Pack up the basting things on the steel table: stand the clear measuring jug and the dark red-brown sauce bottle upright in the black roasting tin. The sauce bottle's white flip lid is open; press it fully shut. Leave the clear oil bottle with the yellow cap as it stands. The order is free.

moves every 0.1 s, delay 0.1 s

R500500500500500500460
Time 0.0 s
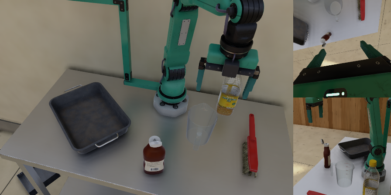C544 R551610369500600500597500474110

R500505501500500500460
R500514503500500500460
R500527508500500500460
R500540513500500500467
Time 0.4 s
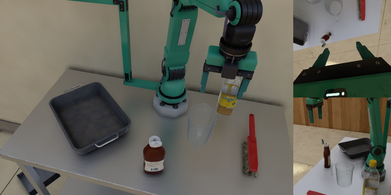C544 R551613370500600500597500474067

R499552517
R499561518
R498566519500501500500
R497568519
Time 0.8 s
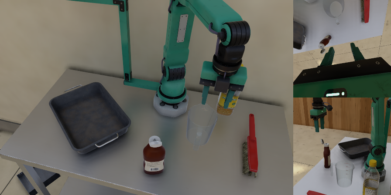C544 R551629375500600500597500474052

R497568520
R498567521
R498566522
R498565522
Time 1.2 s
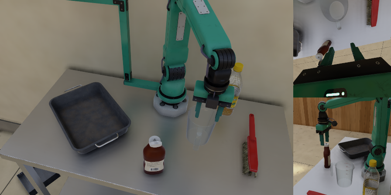C544 R550651381500600500596500473052

R497559520500501500500
R498550517
R499538513
R500528509
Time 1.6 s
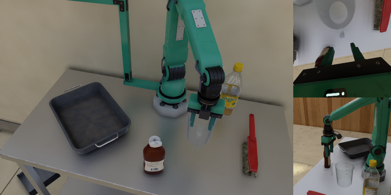C544 R550669387500600500596500473052

R500518505
hold
hold
hold
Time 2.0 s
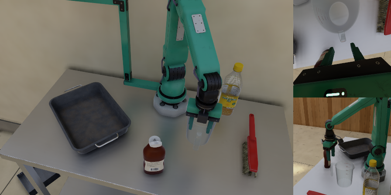C544 R550675389500600500596500472052

hold
R501507501
R502516502500499500500
R504529503
R504539503500498500500
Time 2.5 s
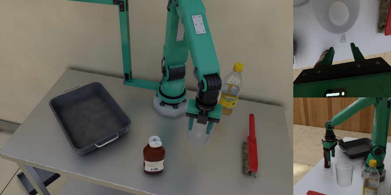C544 R550677389500600500596500473052

R504543502
R503542501
R502536500500499500500
R501528500
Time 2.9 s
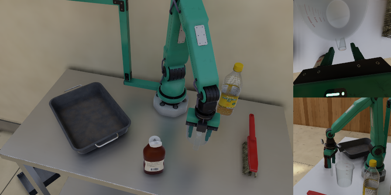C544 R551691390500600500597500474052

R500518500
hold
hold
R500501500500500500460
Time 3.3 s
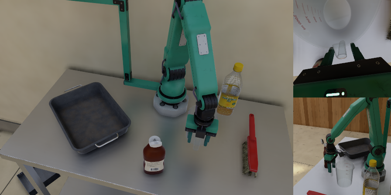C544 R551697390500600500597500475052

R500500500500500500460
R500500500500500500460
R500500500500500500478
hold
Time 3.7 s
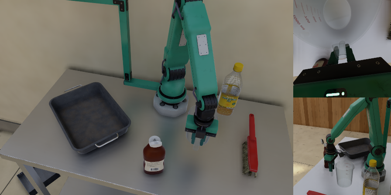C544 R551697390500600500597500475022

hold
R500499500
R500493500
R500485500
R500474501
R500466501
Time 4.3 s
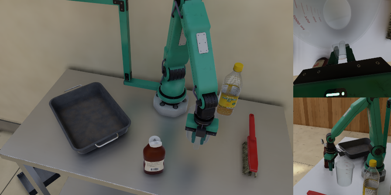C544 R551695390500600500597500475022

R500466501
R500472501
R500482500
R500491500
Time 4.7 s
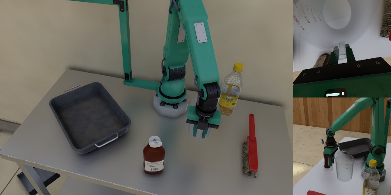C544 R551685390500600500597500475022

hold
hold
hold
R498491500500497500500
R495483501500493500500
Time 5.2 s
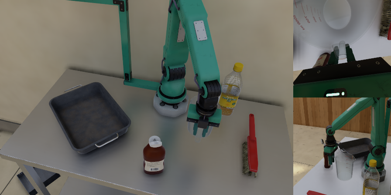C544 R551683390500600500597500475022

R484475502500487500500
R471474505501483500500
R454480508501479500500
R441488511501478500500
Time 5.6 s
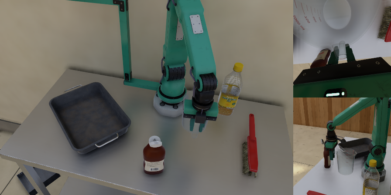C544 R546676391500600500599500489022

R433495515501477500500
R429498518500477500500
R428499522500477500500
R428499525500477500500
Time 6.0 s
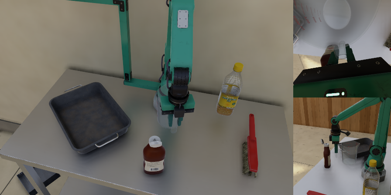C544 R522674396500600500598500518022

R428499527501477500500
R429500528501477500500
R431500531501477500500
R432500533500477500500
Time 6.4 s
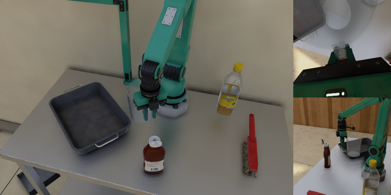C544 R499674404500600500591500542022

R434499535500477500500
R435499536500477500500
R437499538500477500500
R439501540500478500500
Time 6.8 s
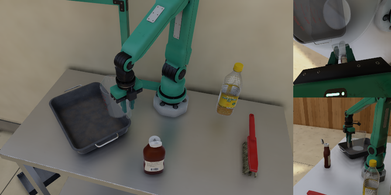C544 R481674414500600500579500561022

R444511539500479500500
R451523535500482500500
R463538525500486500500
R475548515
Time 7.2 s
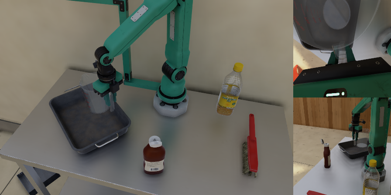C544 R463677426501600500563499577022

R487549508500495501500
R494543504500498501500
R498533502
R499523500
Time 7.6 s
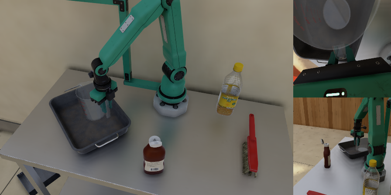C544 R458692428500600500559500581022

R500514500
hold
R501503500
hold
hold
R500500500
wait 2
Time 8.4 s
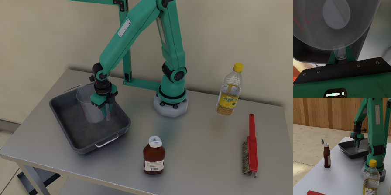C544 R458696428500600500559500581022

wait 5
R500500500500500500530
hold
hold
hold
R500498500
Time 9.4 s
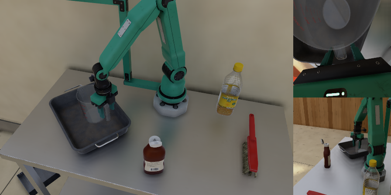C544 R458696428500600500559500581052

R500492500
R499481501
R500464501
R501449500500501500500
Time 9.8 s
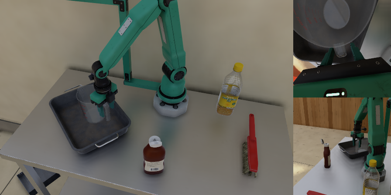C544 R458693428500600500559500581052

R504441497500505500500
R508441491500509500500
R518450479500514499500
R529461467500517499500
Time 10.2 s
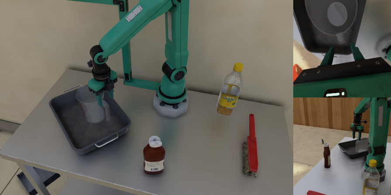C544 R459675427499600500563501577052

R538471455500520499500
R542476449500521500500
R544478447500522500500
R545479446500522500500
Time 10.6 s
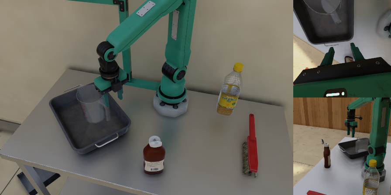C544 R471665413500600500578500562052

R545480446500522500500
R546482446500522500500
R546482445500522500500
R547483444500521500500
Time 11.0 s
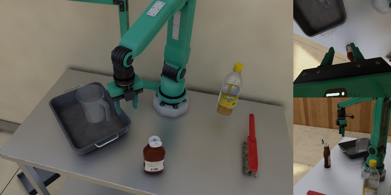C544 R485658396500600500591500541052

R545483445500521500500
R542483447500520500500
R538485453500518500500
R533488459500516500500
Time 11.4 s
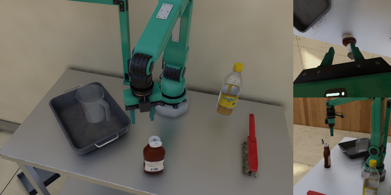C544 R499652379500600500598500520052

R525491469500512500500
R517494478500508500500
R509497488
hold
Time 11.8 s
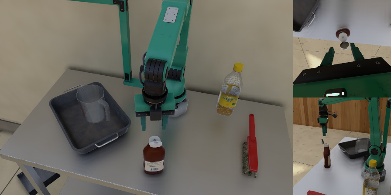C544 R507649370500600500600500507052

hold
hold
R500500498499500500460
R501501492500500500460
R502503483500499500460
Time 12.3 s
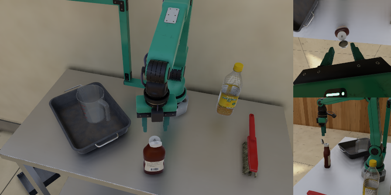C544 R508649369500600500600500506052

R504506471500498500460
R505511463500497500500
R505518466500497500500
R504526476
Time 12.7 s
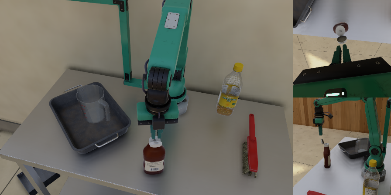C544 R509651361500600500600500508000

R502529490
R500528503499499500500
R499520515
R497511523
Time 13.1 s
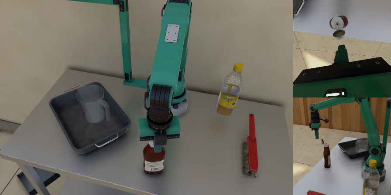C544 R510659356500600500600500510000

R497505528
R496502530
R497503530
R497504528
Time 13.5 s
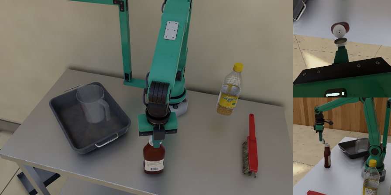C544 R509662365500600499599500510000

R498507521
R499509514
R499512508
R499512504
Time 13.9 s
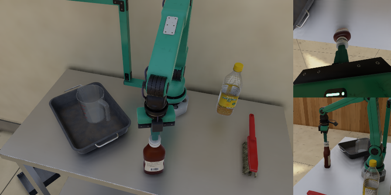C544 R508664371500600499599500510000

R499509501
R500504500
R500501500
R500498499
R501494499
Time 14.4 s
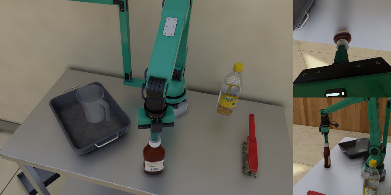C544 R508666372500600500599500510000

R501491498500500500540
R501492499500500500540
R500495499500500500540
R500498499500500500540
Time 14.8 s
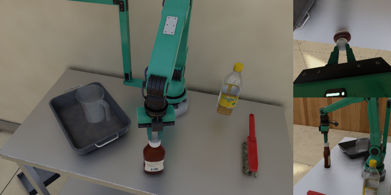C544 R508664372500600500599500510033

hold
R500500500
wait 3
R500509500
R500517501
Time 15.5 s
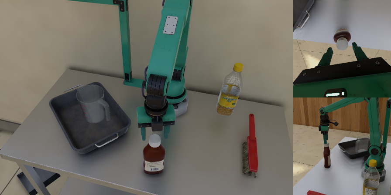C544 R508664372500600500599500510063

R500524501
R499525501
R499519501
hold
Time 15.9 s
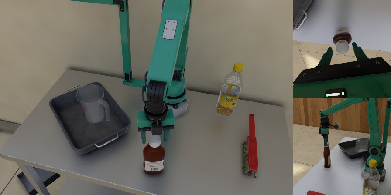C544 R508670372500600500599500510063

hold
R500501500500500500462
hold
hold
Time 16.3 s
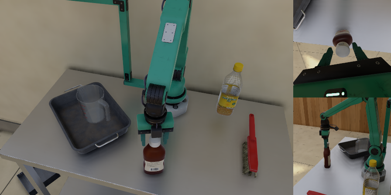C544 R508672372500600500599500510063

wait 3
R500499500
R500493499
R500485499
R500473499
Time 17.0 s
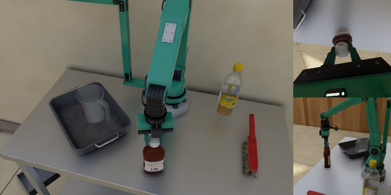C544 R508672372500600500599500510040

R500465499
R500463499
R500469500
R500479500
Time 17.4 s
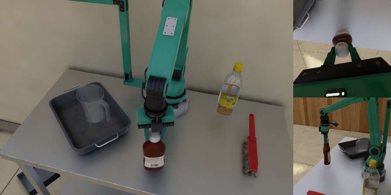C544 R508663372500600500599500510040

hold
hold
hold
hold
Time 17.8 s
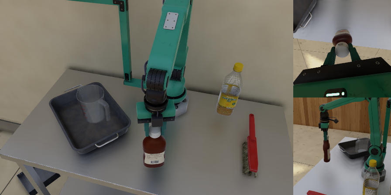C544 R508659372500600500599500510040

R499489501
R495480503
R483472509500501500500
R469471516
R455478525
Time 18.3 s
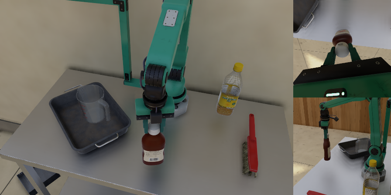C544 R505653373500600500600500510040

R445486531500501500500
R440493535
R439496537500501500500
R438498537500501500500
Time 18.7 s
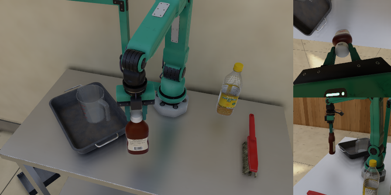C544 R490649381500600500600500509040

R437500536
R435500536500501500500
R435500537
R435500537500502500500
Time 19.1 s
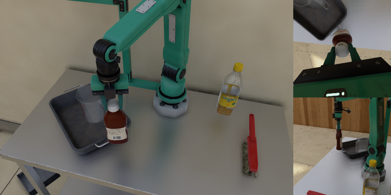C544 R471649393500600500600500508040

R436502536
R441512533
R449523529
R462537522
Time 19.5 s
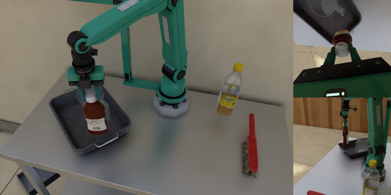C544 R450650404500600500600500506040

R476545515
R487546508
R494540503
R498529501
